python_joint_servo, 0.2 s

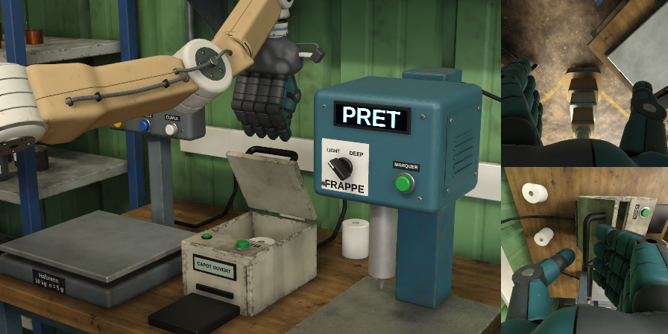R joints 64 66 37 -144 116 12, 522 -707 1188, 3 -2 -100, -71 70 -3, 30, tips 0 -30 181, 43 26 183, 14 26 183, -14 26 183, -43 26 183. L joints 99 0 25 21 -116 118, 660 -25 1230, 0 0 -100, 0 -100 0, 156, tips 0 97 180, 43 -93 183, 14 -93 183, -14 -93 183, -43 -93 183. Torso joints 571. Camera -1014 -406 1504, 96 -15 -25, -16 -99 -2
right.servo_j([1.109, 1.158, 0.651, -2.510, 2.016, 0.205])
right.gripper.move(0.030)
right.move_thumb(0.000, -0.030, 0.181)
right.move_index(0.043, 0.026, 0.183)
right.move_middle(0.014, 0.026, 0.183)
right.move_ring(-0.014, 0.026, 0.183)
right.move_little(-0.043, 0.026, 0.183)
left.servo_j([1.725, 0.005, 0.437, 0.367, -2.025, 2.052])
left.gripper.move(0.156)
left.move_thumb(0.000, 0.097, 0.180)
left.move_index(0.043, -0.093, 0.183)
left.move_middle(0.014, -0.093, 0.183)
left.move_ring(-0.014, -0.093, 0.183)
left.move_little(-0.043, -0.093, 0.183)
torso.move(0.571)

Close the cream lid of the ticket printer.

right.servo_j([1.088, 1.160, 0.672, -2.491, 2.017, 0.218])
right.move_thumb(0.000, -0.030, 0.180)
left.servo_j([1.727, 0.005, 0.433, 0.367, -2.024, 2.051])
